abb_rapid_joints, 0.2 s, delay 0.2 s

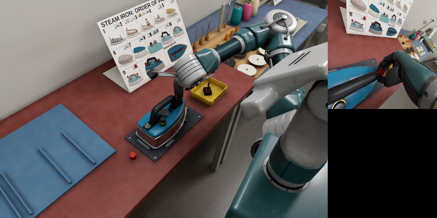R joints 125 61 -114 134 -104 105 -57, 419 -248 105, 0 0 -100, 55 -84 0, 13, tips 15 30 124, 24 57 125, 6 58 125, -10 42 56, -22 41 51. Torso joints 553. Base. Camera 113 308 707, 38 -57 -72, -83 -56 0
MoveAbsJ [124.5,61.4,-113.8,134.1,-104.4,105.5,-57.3], vmax, fine, tool0;
g_MoveTo 12.8;
Set_thumb [14.7,29.8,124.0];
Set_index [24.2,57.4,125.3];
Set_middle [6.0,57.9,125.1];
Set_ring [-10.4,42.4,56.1];
Set_little [-21.6,41.4,51.1];
Set_torso [553.0];
Set_base [0.0,0.0,0.0];

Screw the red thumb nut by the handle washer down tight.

MoveAbsJ [124.6,61.4,-113.7,134.1,-104.3,105.5,-57.4], vmax, fine, tool0;
g_MoveTo 28.7;
Set_thumb [14.5,24.3,124.1];
Set_index [24.3,67.7,125.5];
Set_middle [6.0,68.2,125.3];
Set_ring [-10.4,41.9,59.6];
Set_little [-21.6,40.8,53.6];
